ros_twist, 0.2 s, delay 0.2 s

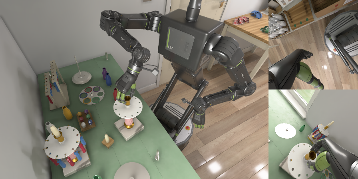R 500 9 1030, -1 -2 -100, 100 1 -1, 36, tips 15 22 124, 24 73 125, 7 73 125, -10 40 62, -22 40 55. L 85 268 698, -78 7 -62, -62 -19 76, 96, tips 15 12 123, 21 -106 124, 4 -106 125, -13 -107 122, -28 -104 102. Base. Camera 830 400 1630, -48 -49 -73, -71 70 -1

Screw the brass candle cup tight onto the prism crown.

right_twist: {linear: {x: 0.003, y: 0.001, z: -0.002}, angular: {x: 0.02, y: 0.02, z: 1.64}}
right_gripper: {position: 0.036}
right_thumb: {thumb_x: 0.000, thumb_y: 0.000, thumb_z: 0.000}
right_index: {index_x: 0.000, index_y: 0.000, index_z: 0.000}
right_middle: {middle_x: 0.000, middle_y: -0.005, middle_z: 0.000}
right_ring: {ring_x: 0.000, ring_y: 0.000, ring_z: 0.006}
right_little: {little_x: 0.000, little_y: 0.000, little_z: 0.000}
left_twist: {linear: {x: 0.000, y: 0.000, z: 0.000}, angular: {x: 0.00, y: 0.00, z: 0.00}}
left_gripper: {position: 0.096}
left_thumb: {thumb_x: 0.000, thumb_y: 0.000, thumb_z: 0.000}
left_index: {index_x: 0.000, index_y: 0.000, index_z: 0.000}
left_middle: {middle_x: 0.000, middle_y: 0.000, middle_z: 0.000}
left_ring: {ring_x: 0.000, ring_y: 0.000, ring_z: 0.000}
left_little: {little_x: 0.000, little_y: 0.000, little_z: 0.000}
cmd_vel: {linear: {x: 0.000, y: 0.000}, angular: {z: 0.00}}
